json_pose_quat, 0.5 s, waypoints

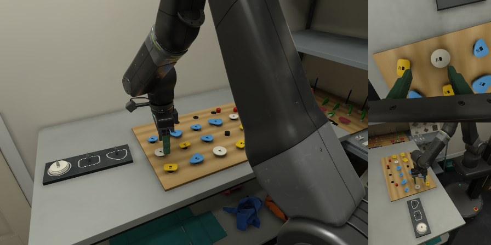R 555 91 75, 0 0 -100, 99 -11 0, 63. Base. Camera -32 250 519, 80 -31 -52, -37 -93 -2
{"arm": {"position": [0.555, 0.091, 0.075], "rotation": [0.001, -0.744, -0.668, -0.002], "gripper": 0.063}, "base": [0.000, 0.000, 0.000]}

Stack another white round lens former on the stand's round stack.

{"arm": {"position": [0.514, -0.068, 0.065], "rotation": [-0.002, -0.758, -0.652, -0.001]}}
